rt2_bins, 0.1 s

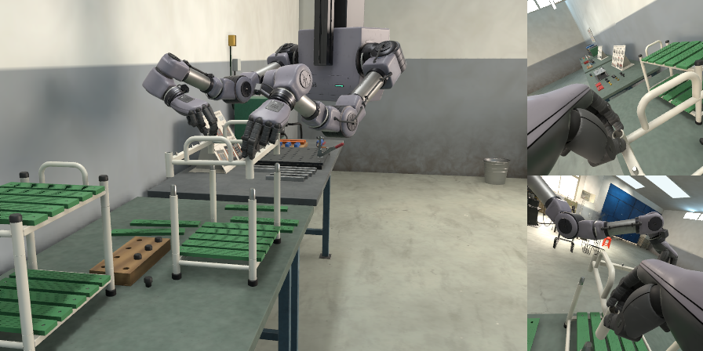R 608 -8 333, -29 27 -92, -6 95 30, 9, tips 15 35 124, 22 59 125, 5 59 125, -12 43 56, -28 40 51. L 761 339 336, 27 -15 -95, -88 -45 -18, 9, tips 15 -36 123, 22 -61 126, 5 -58 125, -12 -43 56, -28 -40 51. Base. Camera 1609 1270 556, -67 -71 -21, -72 69 0

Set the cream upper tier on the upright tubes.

0 128 128 128 128 128 128 255 128 128 128 128 128 128 128 128 128 128 128 128 128 128 128 128 128 128 128 128 128 255 128 128 129 128 128 128 128 128 128 128 128 128 128 128 128 125 126 128
